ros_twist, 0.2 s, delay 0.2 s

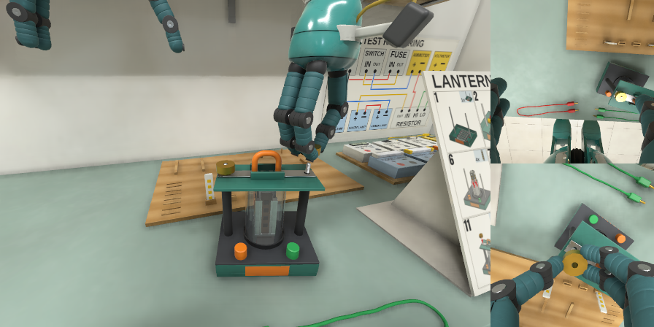R 406 -175 998, 0 0 -100, -37 93 0, 16, tips 0 -16 145, 12 16 146, -12 16 146. L 504 55 1121, 0 0 -100, 0 -100 0, 126, tips 0 75 145, 12 -74 147, -12 -74 147. Base. Head -16 24. Camera 197 -25 1078, 88 -25 -41, -27 -96 0

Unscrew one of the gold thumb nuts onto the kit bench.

right_twist: {linear: {x: -0.106, y: -0.157, z: -0.083}, angular: {x: 0.00, y: -0.01, z: 0.20}}
right_gripper: {position: 0.000}
right_thumb: {thumb_x: 0.000, thumb_y: 0.000, thumb_z: 0.000}
right_index: {index_x: 0.000, index_y: 0.000, index_z: 0.000}
right_middle: {middle_x: 0.000, middle_y: 0.000, middle_z: 0.000}
left_twist: {linear: {x: 0.000, y: 0.000, z: 0.000}, angular: {x: 0.00, y: 0.00, z: 0.00}}
left_gripper: {position: 0.126}
left_thumb: {thumb_x: 0.000, thumb_y: 0.000, thumb_z: 0.000}
left_index: {index_x: 0.000, index_y: 0.000, index_z: 0.000}
left_middle: {middle_x: 0.000, middle_y: 0.000, middle_z: 0.000}
cmd_vel: {linear: {x: 0.000, y: 0.000}, angular: {z: 0.00}}
head: {pan: 0.00, tilt: 0.00}
